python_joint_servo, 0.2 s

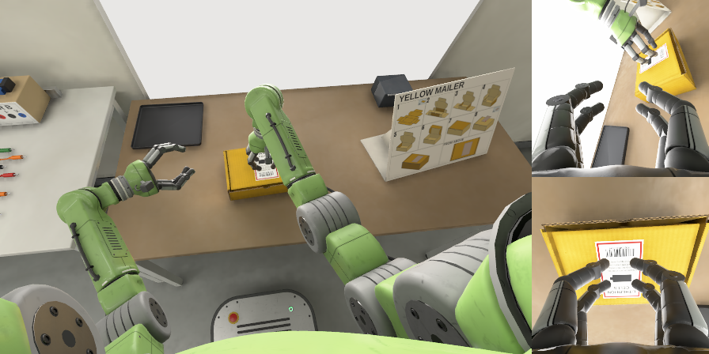R joints -16 7 49 47 47 -130 -28, 546 -67 844, 0 -1 -100, -1 100 -1, 28, tips 19 -22 147, 18 22 147, -18 25 148, -18 -23 147. L joints 30 -24 54 63 112 -107 -17, 520 166 939, 53 -82 -20, -58 -17 -80, 50, tips 18 33 147, 18 -33 147, -18 -33 147, -18 33 146. Torso joints 706. Base. Camera 98 -8 1536, 49 -7 -87, -13 -99 0
right.servo_j([-0.275, 0.114, 0.864, 0.825, 0.820, -2.274, -0.484])
right.gripper.move(0.028)
right.move_thumb(0.019, -0.022, 0.147)
right.move_index(0.018, 0.022, 0.147)
right.move_middle(-0.018, 0.025, 0.148)
right.move_ring(-0.018, -0.023, 0.147)
left.servo_j([0.520, -0.423, 0.942, 1.105, 1.953, -1.859, -0.305])
left.gripper.move(0.050)
left.move_thumb(0.018, 0.033, 0.147)
left.move_index(0.018, -0.033, 0.147)
left.move_middle(-0.018, -0.033, 0.147)
left.move_ring(-0.018, 0.033, 0.146)
torso.move(0.706)
base.move(0.000, 0.000, 0.000)

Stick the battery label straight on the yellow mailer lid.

right.servo_j([-0.267, 0.212, 0.799, 0.768, 0.795, -2.235, -0.517])
right.gripper.move(0.029)
right.move_middle(-0.018, 0.022, 0.146)
right.move_ring(-0.018, -0.022, 0.147)
left.servo_j([0.519, -0.421, 0.940, 1.103, 1.953, -1.858, -0.306])
